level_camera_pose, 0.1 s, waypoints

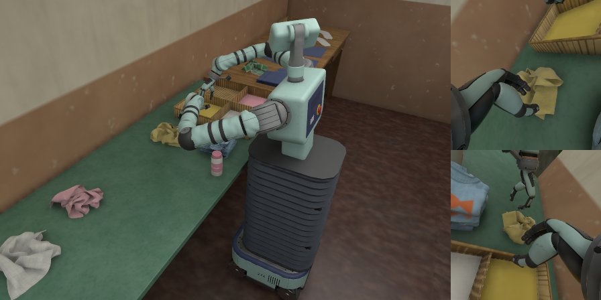R -83 842 1582, 0 100 0, -82 0 -57, 35, tips 13 16 104, 18 63 105, 4 63 105. L -183 900 1412, 0 100 0, 66 0 -75, 31, tips 13 -18 104, 18 -61 105, 4 -62 105. Base. Camera 1016, 1 60 80, 100 -2 0
R479711645500600500418500443035t500500500i500500500m500500500 L454725603500600500566500425031t500500500i500500500m500500500 B500500500

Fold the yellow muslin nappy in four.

R479711646500600500419500442035m500501500 L454727603500600500565500424024t500496500i500502500
